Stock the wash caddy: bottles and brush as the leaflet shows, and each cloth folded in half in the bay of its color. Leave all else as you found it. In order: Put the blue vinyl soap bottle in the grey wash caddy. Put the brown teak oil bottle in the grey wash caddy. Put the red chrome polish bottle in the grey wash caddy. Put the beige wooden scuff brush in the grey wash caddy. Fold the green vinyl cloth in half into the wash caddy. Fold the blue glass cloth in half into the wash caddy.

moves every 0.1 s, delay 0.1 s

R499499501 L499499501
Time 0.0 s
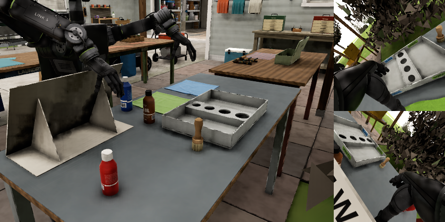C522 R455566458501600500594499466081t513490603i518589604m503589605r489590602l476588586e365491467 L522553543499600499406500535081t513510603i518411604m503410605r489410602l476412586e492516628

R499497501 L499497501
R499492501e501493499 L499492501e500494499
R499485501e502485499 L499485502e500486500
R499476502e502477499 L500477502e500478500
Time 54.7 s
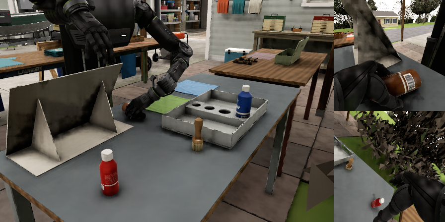C522 R459531423500600500582500443081t513490603i518589604m503589605r489590602l476588586e374456454 L467609521461580545576500565063t513498605i517423605m504421605r490420602l477421590e522555583

hold
hold
hold
Lt500499500i500502500m500503500r500503500l500502501
Lt500497500i500504500m500504500r500505500l500503501
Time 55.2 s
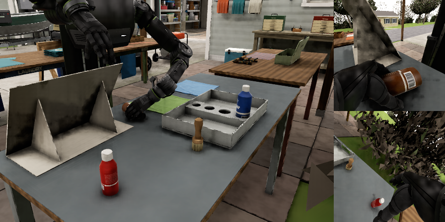C522 R459531423500600500582500443081t513490603i518589604m503589605r489590602l476588586e374456454 L467610521461580545576500565066t513500605i517421605m504422605r490420602l477421590e522555583

hold
Lt500499500i500499500m499500500
Lt500493500i500504500m500503500
Lt500500499i500501500m500501500
Lt500495500i500503500m500502500
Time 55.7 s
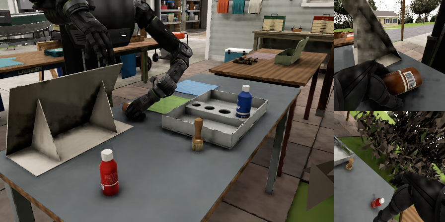C522 R459531423500600500582500443081t513490603i518589604m503589605r489590602l476588586e374456454 L467610521461580545576500565059t513496605i517425605m503425605r490425602l477424591e522555583

Lt500502500i500499500m500499500
Lt500498500i500502500m500503500r500503500l500504501
Lt500496500m500501500r500504500
Lt501483499i500508500m500505500
Lt500498500i500501500m500501500
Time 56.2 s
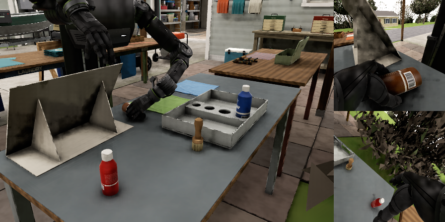C522 R459531423500600500582500443081t513490603i518589604m503589605r489590602l476588586e374456454 L467610521461580545576500565051t513491605i517428605m503428605r490428602l477427592e522555583

Lt500489498i500506499m500505499r500506500l500505500
Lt501478495i500513498m500507498
Lt502470491i500518497m500509498
Lt502476494i500515498m500507499
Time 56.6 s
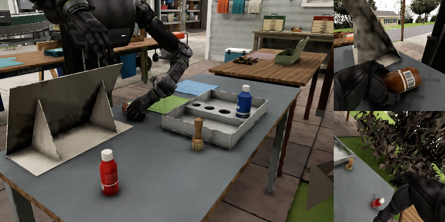C522 R459531423500600500582500443081t513490603i518589604m503589605r489590602l476588586e374456454 L467610521461580545576500565042t512486604i517430605m503431605r490433602l477432592e522555583

Lt502479495m500509499r500503500l500504500
Lt502484497i500512499m500507499
Lt502489499i500509500m500505500r500502500
Lt501492499i500507500m501504500l500499500
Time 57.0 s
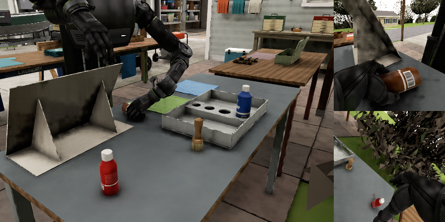C522 R459531423500600500582500443081t513490603i518589604m503589605r489590602l476588586e374456454 L467610521461580545576500565042t513486604i518431605m503432605r490435602l477434592e522555583

Lt500494499i500506500m501503500
Lt501483497i500511499m500505499l500499500
Lt503468491i499518497m500509498r500503500l500501500
Lt505457483i499525495m500512497r500505499
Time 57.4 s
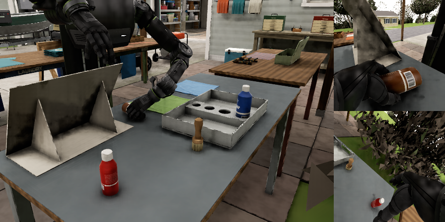C522 R459531423500600500582499443081t513490603i518589604m503589605r489590602l476588586e374456454 L467610521461580545576500565042t513487604i518431605m503433605r490435602l477434592e522555583

Li500525494m501513497
Lt505458481i500527493m501514496r500505499l500501500
Lt504458482i500528493
Ll500501500
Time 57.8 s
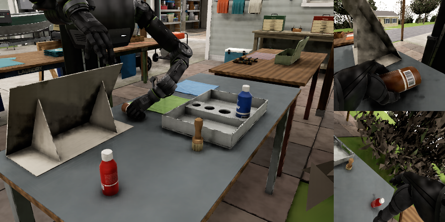C522 R459531423500600500582500443081t513490603i518589604m503589605r489590602l476588586e374456454 L467610521461580545576500565040t514485604i518431605m503433605r490436602l477435592e522555583

hold
hold
L499497501
L499495501
L500490501l500502500
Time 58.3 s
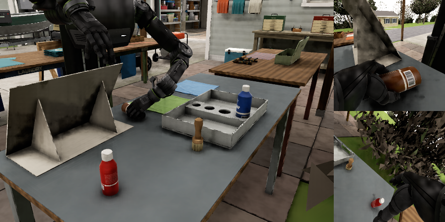C522 R459531423500600500582500443081t513490603i518589604m503589605r489590602l476588586e374456454 L467610521461580545576500565040t514485605i518431605m503433605r489437602l477435592e522555583

L501487502e506493500
L502482503e508491502
L503481505e509490503
L504481506t504458481r501504499l500502500
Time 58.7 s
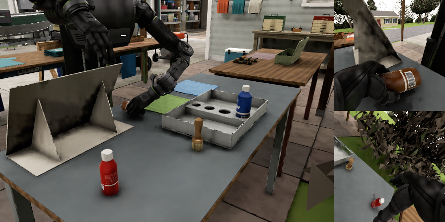C522 R459531423500600500582499443081t513490603i518589604m503589605r489590602l476588586e374456454 L467607521461580545576500565040t513485605i518431605m503434605r489438602l477437592e523553584

L504484506
L503489505
L503493504
hold
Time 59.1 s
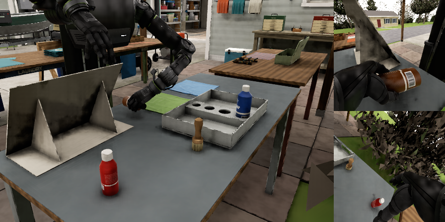C522 R459531423500600500582500443081t513490603i518589604m503589605r489590602l476588586e374456454 L468601522461580545576500565040t513485605i518431605m503434605r490438602l477438592e526550586

hold
hold
L501497502499500499500
L502495503498500498500
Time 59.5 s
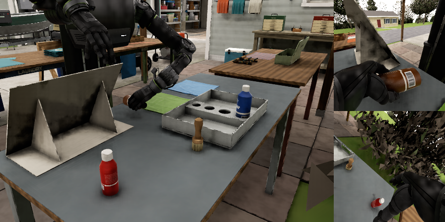C522 R459531423500600500582500443081t513490603i518589604m503589605r489590602l476588586e374456454 L469601523461580545576500565040t513485605i518431605m503434605r490438602l477438592e526550586

L506491504496499496500
L509487504495498494500l501502500
L513484505493498492500
L515482506492498491500
